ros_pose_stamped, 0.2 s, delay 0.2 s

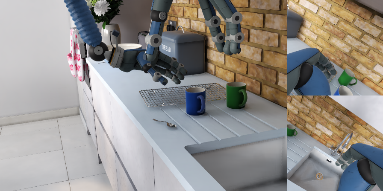R 686 -284 356, 0 0 -100, 100 0 0, 154, tips 26 -17 196, 37 167 198, 7 168 200, -22 168 194. L 849 274 147, 53 -69 -49, -80 -60 -2, 110, tips 27 -8 198, 37 -143 200, 7 -143 200, -22 -144 194. Camera 360 -1053 496, 26 92 -29, 96 -28 -6
right_pose: {position: {x: 0.6862, y: -0.2837, z: 0.3560}, orientation: {x: 0.707, y: 0.707, z: -0.001, w: 0.001}}
right_gripper: {position: 0.1536}
right_thumb: {thumb_x: 0.0264, thumb_y: -0.0172, thumb_z: 0.1964}
right_index: {index_x: 0.0371, index_y: 0.1670, index_z: 0.1985}
right_middle: {middle_x: 0.0070, middle_y: 0.1678, middle_z: 0.1996}
right_ring: {ring_x: -0.0221, ring_y: 0.1684, ring_z: 0.1937}
left_pose: {position: {x: 0.8492, y: 0.2737, z: 0.1473}, orientation: {x: 0.769, y: -0.393, z: 0.455, w: 0.219}}
left_gripper: {position: 0.1095}
left_thumb: {thumb_x: 0.0267, thumb_y: -0.0075, thumb_z: 0.1980}
left_index: {index_x: 0.0369, index_y: -0.1427, index_z: 0.1998}
left_middle: {middle_x: 0.0071, middle_y: -0.1432, middle_z: 0.1995}
left_ring: {ring_x: -0.0218, ring_y: -0.1441, ring_z: 0.1936}

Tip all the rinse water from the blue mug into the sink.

right_pose: {position: {x: 0.6856, y: -0.2835, z: 0.3563}, orientation: {x: 0.707, y: 0.707, z: -0.001, w: 0.000}}
right_thumb: {thumb_x: 0.0263, thumb_y: -0.0172, thumb_z: 0.1964}
left_pose: {position: {x: 0.8675, y: 0.2664, z: 0.1306}, orientation: {x: 0.765, y: -0.360, z: 0.484, w: 0.226}}
left_gripper: {position: 0.1099}
left_thumb: {thumb_x: 0.0269, thumb_y: -0.0072, thumb_z: 0.1980}
left_index: {index_x: 0.0369, index_y: -0.1428, index_z: 0.1998}
left_middle: {middle_x: 0.0072, middle_y: -0.1431, middle_z: 0.1995}
left_ring: {ring_x: -0.0219, ring_y: -0.1437, ring_z: 0.1937}
